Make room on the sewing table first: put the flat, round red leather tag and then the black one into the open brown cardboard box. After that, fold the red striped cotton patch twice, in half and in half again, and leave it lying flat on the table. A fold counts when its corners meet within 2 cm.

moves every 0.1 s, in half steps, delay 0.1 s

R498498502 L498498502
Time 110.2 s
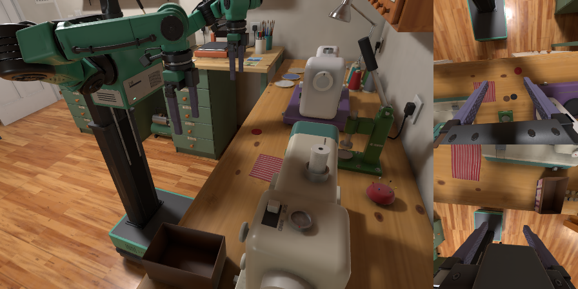C534 R478575387500600500461500408080e408522369 L516574473500600500538500592080e492526540

R496498500
R494500490498502498500
R487502475496506498500
R480502459496510496500e474504495
R471504445494514496500e462508494
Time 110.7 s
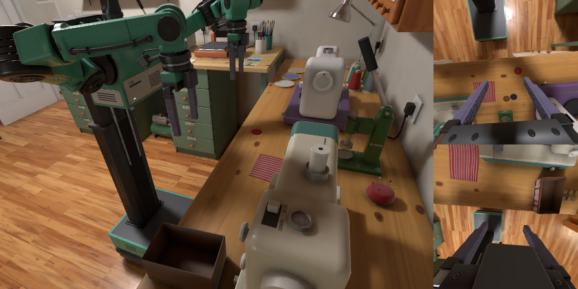C534 R476576383501600498459499409080e404523368 L516574473499600500538500592080e492525540

R465508436494516494500e454514494
R459516432494516494500e448524492
R453526434494516494500e443534491
R453536442498516494500e444542493
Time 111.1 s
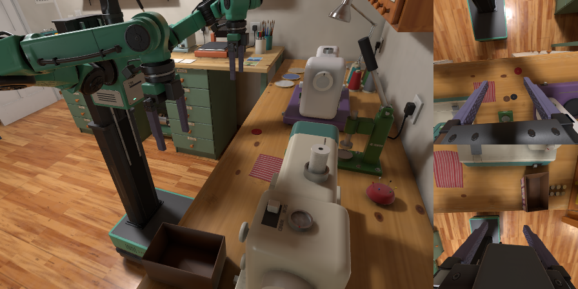C534 R469579369505600494448498415080e392529366 L516574473499600500538500592080e492525540

R458546454500514492500e448556494
R469558471502510492500e460572494
R484566493506504492500e472578495
R503570516508498490500e486582499 Le500496498
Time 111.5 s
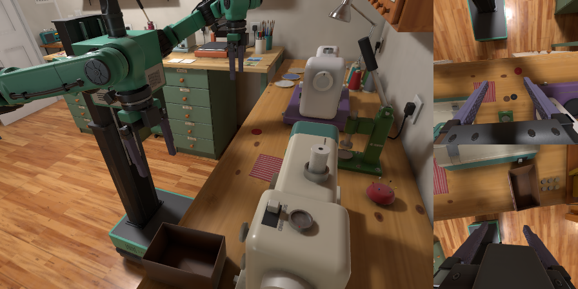C534 R461590361511599495441503419080e383545365 L515573473500600500538500592080e492525540

R526568541507490488500e504584500
R549560566505482486500e526586501
R566548585503474484500
R581530602501468480500
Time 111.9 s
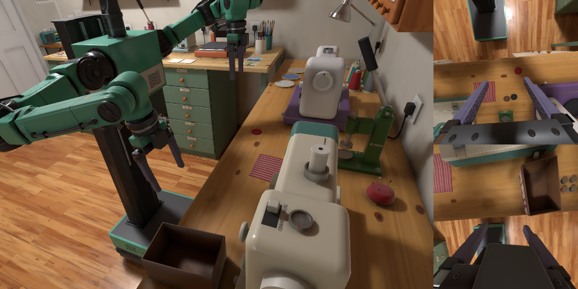C534 R469605371521598502450513415080e388563365 L516574473500600500538500592080e492525540

R586512614497464478500e572562509
R584496622493460476500e581544510
R578484624491460476500e585532514
R568474619489460477500e585520518
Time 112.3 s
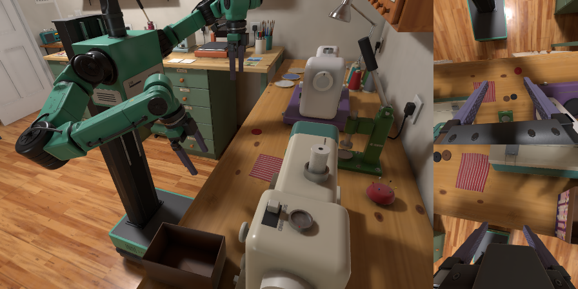C534 R487607395534594507478515404080e405574368 L516574473500600500538500592080e492525540

R557470609487464477500e577508516
R545472596487470479500e569500517
R534474582487474481500e559494517
R525478565489480484500e545492514
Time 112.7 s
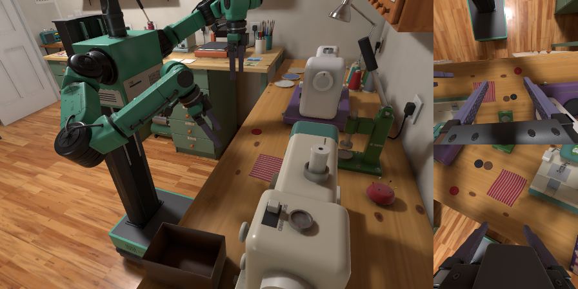C534 R499601418547588507504506400080e421575371 L516574473500600500538500592080e492525540

R516484547493486488500e533492510
R507488530496490492500e520494507
R503494514
hold
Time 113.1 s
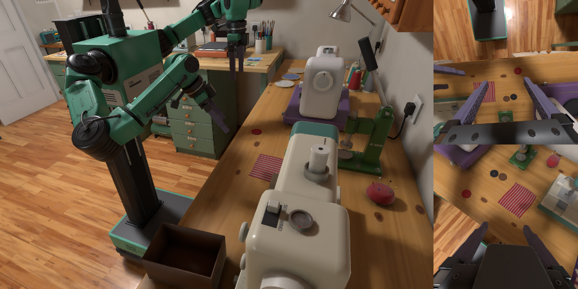C534 R503598427552585507515499401080e426573373 L516574473500600500538500592080e492525540

hold
hold
hold
hold
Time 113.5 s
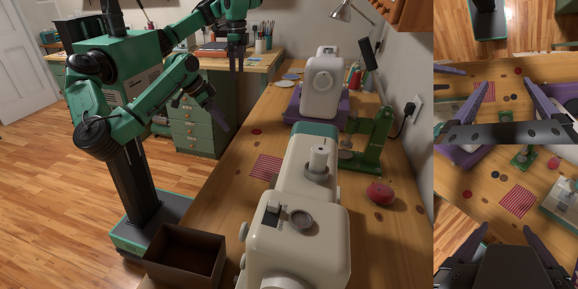C534 R503598427552585508515500401080e426573373 L516574473500600500538500592080e492525540

hold
R496496500
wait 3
R518518531 L519488519500484500500
R535538562500498502496 L538476536500466500500
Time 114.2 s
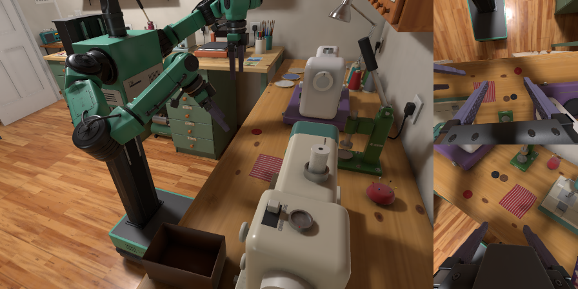C534 R503598428552585508514500401080e428574375 L516573473500600500537500593080e491525541

R544544576 L548472546500460500500
R544544576498498502497 L548472548500460498500
R542544574498496502500 L546472546500460498500
R540542574500496502500 L544472542500460498500
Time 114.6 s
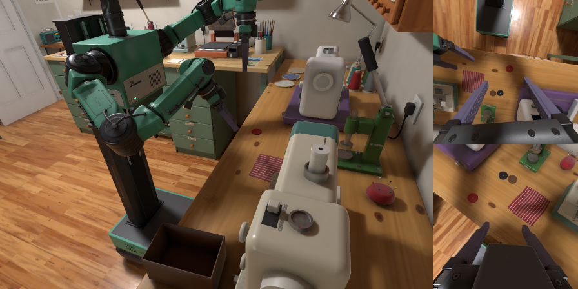C534 R513609444550586508516500401074e440577386 L527568483500600500508500600080e490525543

R539542572e541518564 L544470542502460500500
R541544572500498500496e537516568 L542472538502462500500
R542544574500496502500e539500566 L525484523500476498500
R542542574500496502500e539488566 L506494508
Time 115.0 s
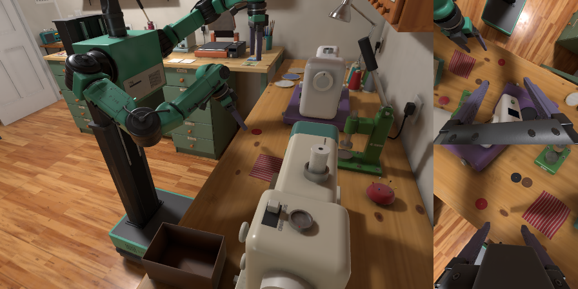C534 R522619459548587508518500402070e450579401 L536562492499600500480500598080e490524543

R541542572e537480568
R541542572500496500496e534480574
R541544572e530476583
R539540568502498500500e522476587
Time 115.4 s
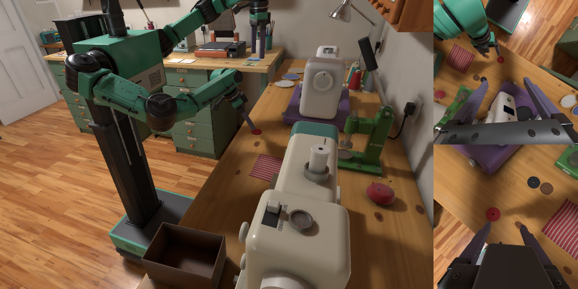C534 R531629475546588509520499402066e457575417 L537562492500600500479500598080e490524543

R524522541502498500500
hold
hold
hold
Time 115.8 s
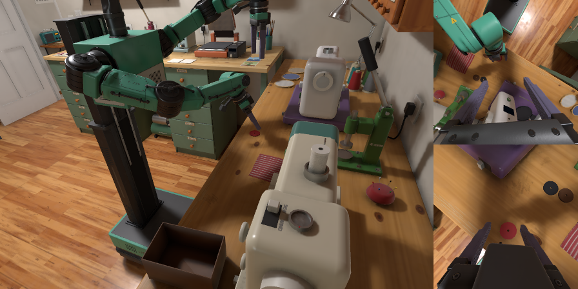C534 R536633483546589510521500402066e458573424 L537562492500600500479500598080e490524543

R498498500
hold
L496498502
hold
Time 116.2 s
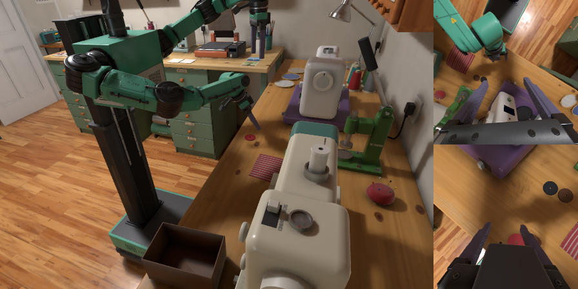C534 R536633483546588510521500402066e458573424 L537562492500600500479500598080e490524543

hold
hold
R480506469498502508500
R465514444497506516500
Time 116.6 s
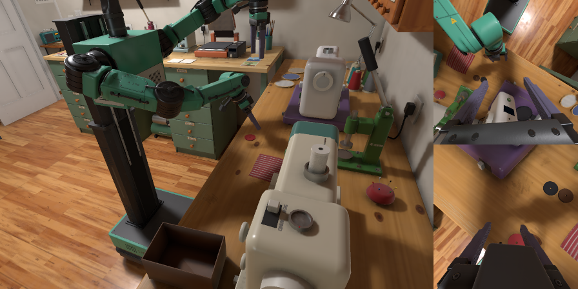C534 R536633482545589510521500402066e458573422 L536562492500600500479500598080e490524543

R470528449497506514500 L496498498
R480538469498504510500
R487534485
R494524494
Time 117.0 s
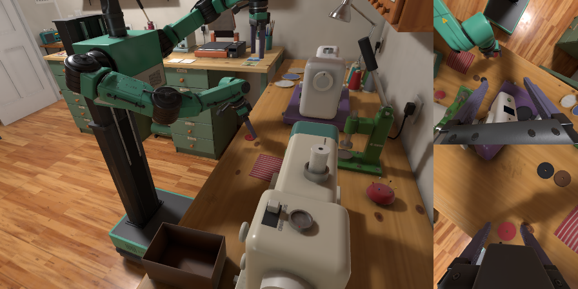C534 R531640473537593507517500402066e457576418 L536562492500600500479500598080e490524543

R498512498
hold
hold
R498500498500500500460
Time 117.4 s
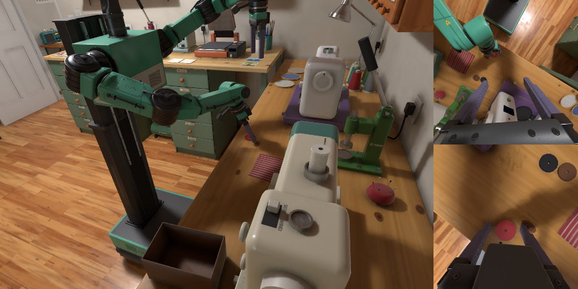C534 R530642473537593507517500402066e456576419 L536562492500600500479500598080e490524543

R498500498500500500460
R498500498500500500460
R496500498500500500460
R496500500500500500490
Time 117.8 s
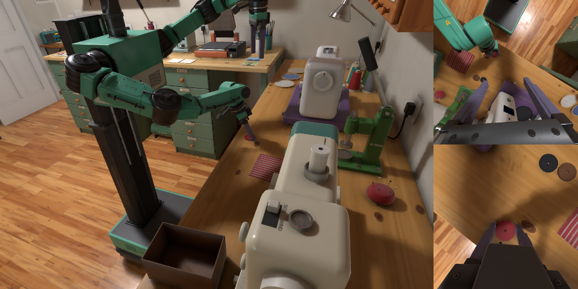C534 R530642473537593507517500402045e456576419 L536562492500600500479500598080e490524543

R498500500500500500490
R498500500500500500490
hold
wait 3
R496458492500510500500 L500504494498476502500
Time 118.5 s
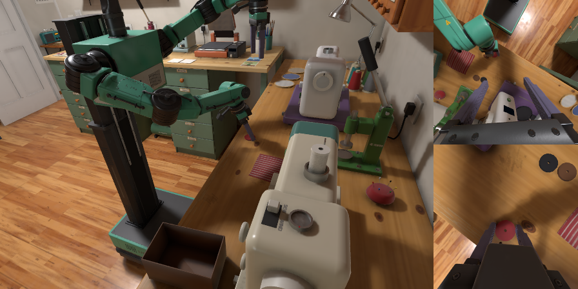C534 R530642473537593507517500402045e457576419 L536562492500600500479500598080e490524543

R491414482500522500500 L499510488496454506496
R486398467500534502500e509468474 L499512486494446508500
R480402455500540502500e507470474 L499512486494444506494
R475406447500540502500e502470468 L499512486494444506500
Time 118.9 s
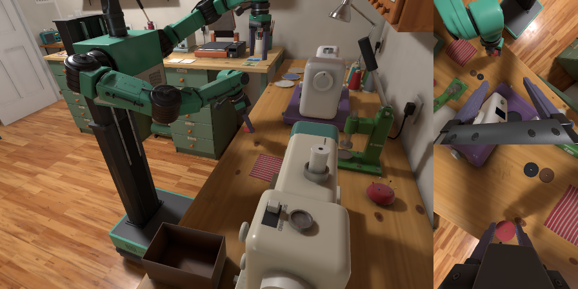C534 R529626468537593500499501400045e458570412 L537564490496600496448501586074e491525542

R473414437500538500500 L501512486494446506500
R466430424500540502500 L503514486494446506500
R462448412500540502500 L505518486492446506497
R457468404500538502500 L511530479490450504500
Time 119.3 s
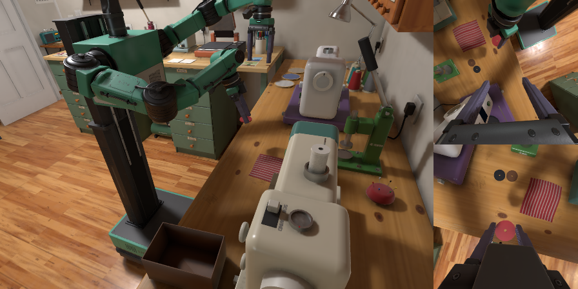C534 R523609453536593490470501404045e456565401 L538567487494599490418501557071e491527542

R455484400498536502500 L519544471488454503500e504514502
R455494398498536502500 L525554469486458503500
R455498396500536502500 L529558469484462501500
R453498398500536502500 L531558469484462499500
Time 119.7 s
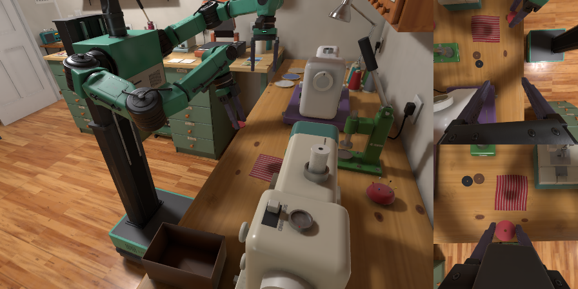C534 R514606432531593481446501416045e448565387 L543578482496598480404501526071e493531542

R453498398500536502500 L529556469484462499497
R453498398500536502500 L529556471486462501500
R453498398500534502500 L531558471486464501500
R453498400500534502500 L531558471486464499500
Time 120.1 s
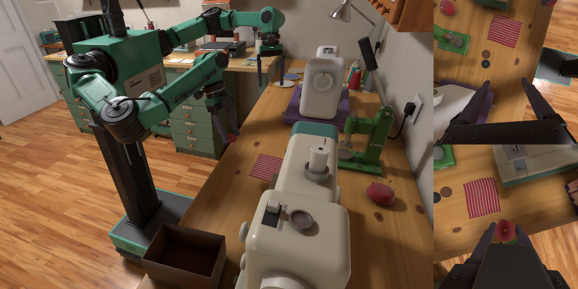C534 R504606410525593475426501432045e436565376 L550591475502595469400502498068e495537541

R453498400500536500500 L531558471486462499500
R453498400498536500500 L533558472486466497500
R453500402498534502500 L533558472486470497500
R453498402500534502500 L533558474488474495497
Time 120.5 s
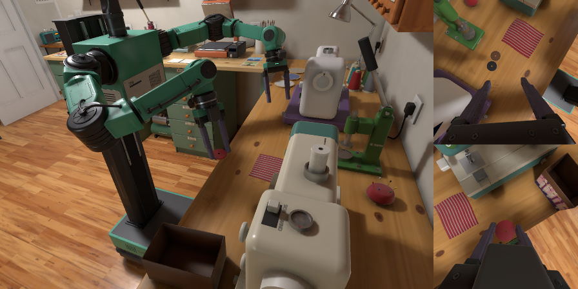C534 R495606389517593469411501454045e423563368 L558604469512592462404500471068e497543539

R453498402500534502500 L535558476488478493500
R455498402500534500500 L533556474490480492497
R455500404500534500500 L533556476490480492500
R453502404500536500500 L535558476490480492500
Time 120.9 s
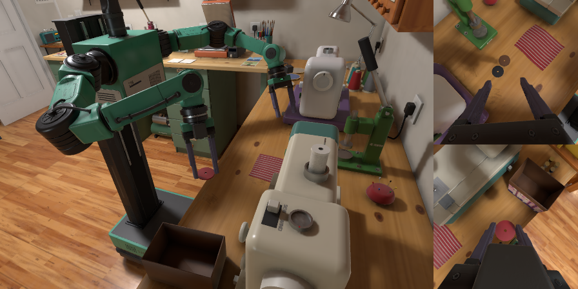C534 R485606367509594467403501478045e411560364 L565617463521588457411500455065e499550535

R453504404500536500500 L535558478490480492500
R455514406500534502500 L535558476490480492500
R456524410498534502500 L533554478490482492500
R460538414498534500500 L519532487494488494500
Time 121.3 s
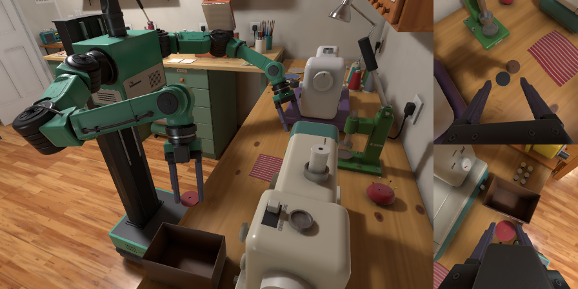C534 R476609346498594466400500504045e404558363 L573630458531583455418499442065e500559527

R462546424500530500500
R476530457500518500500
R489508488 L498498502
R498498502
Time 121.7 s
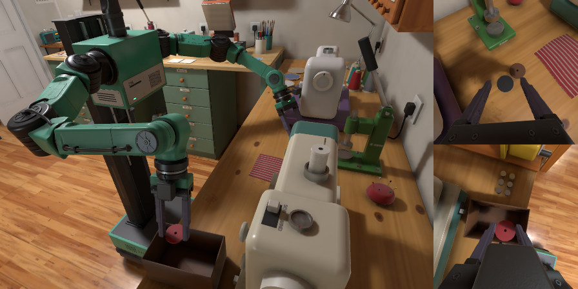C534 R470617333492594467402499522045e402559363 L575632457535582455421500439065e500560527

hold
hold
hold
R500498504
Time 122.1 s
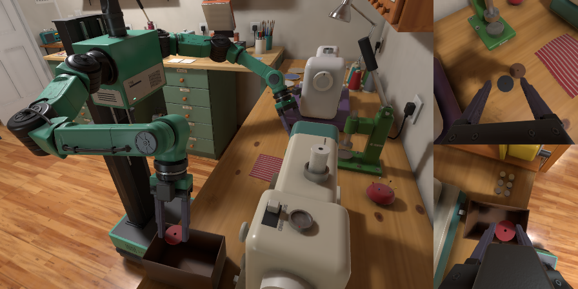C534 R470617333492594467402499522045e403559363 L575633457535582455420500439065e500560526

hold
hold
R500498502
hold
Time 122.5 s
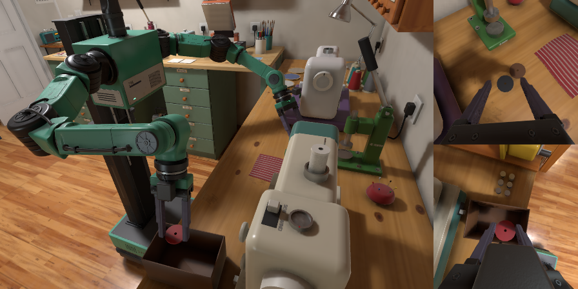C534 R470617333492594467402500522045e403559363 L575633457535582455420500439065e500560526

hold
R496534502
R494574502
R496592496
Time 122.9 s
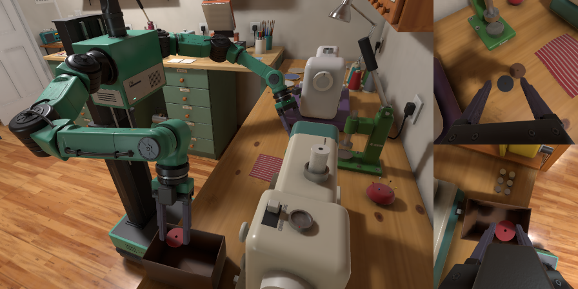C534 R470624333492594467402499522045e403561363 L575633457535582455420500439065e500560526

R495592488
R496570490
R496542494498500498511
R496516498
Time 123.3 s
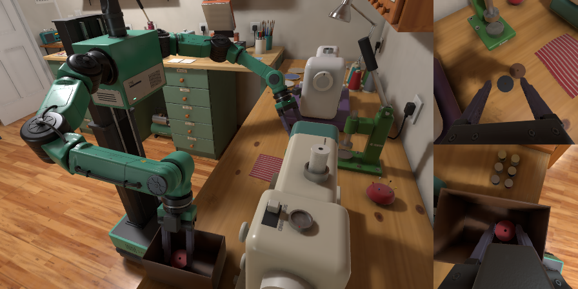C534 R469640331492594467402499522050e405566365 L575633457535582455420500439065e500560526

R498504500
hold
hold
hold
R500464508 L504514498
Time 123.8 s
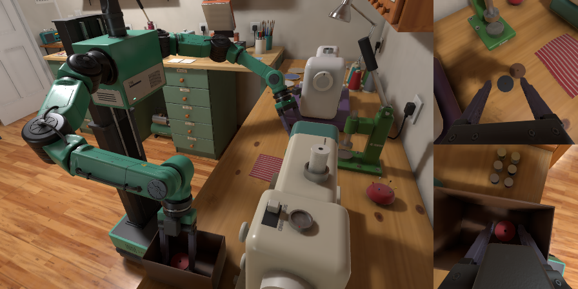C534 R469641331492594466402500522056e405566365 L575633457535582455420500439065e500560526

R501430514 L510530496
R501418514 L508532494
R501420514 L506528496
R501418514 L504520500
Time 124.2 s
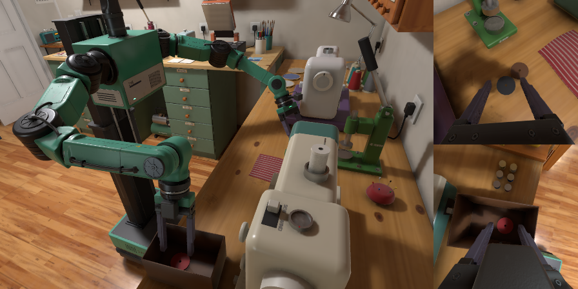C534 R470625334493594466402500522056e402561363 L577639456534582454420500440065e499566520

R503424514 L500514502
R500452510 L498506502
L498502502
hold
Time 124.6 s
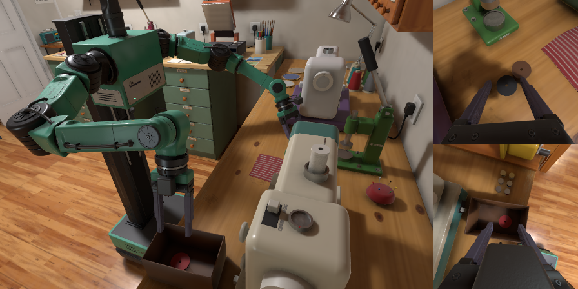C534 R470615335492594466402500522056e402559363 L577642456535582454420500439065e498567519

L496498500500500500460
L496498500500500500460
L498498502500500498460
L498498502500500498490
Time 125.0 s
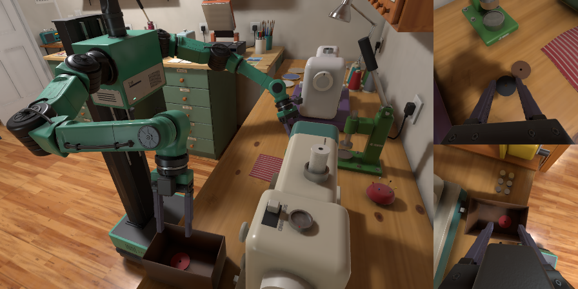C534 R470615335492594466402500522056e403559363 L577642456535582454420500440044e499567520

L498498502500500500490
L498498502500500500490
hold
hold
hold
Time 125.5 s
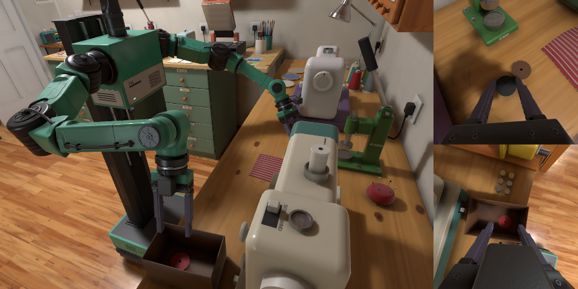C534 R470615335492594466402500522056e403559363 L577642456535582455420500440044e499567520

hold
L486466499
L472438493e514442535
L449448474500504502500e509442526
L427474449500506502500
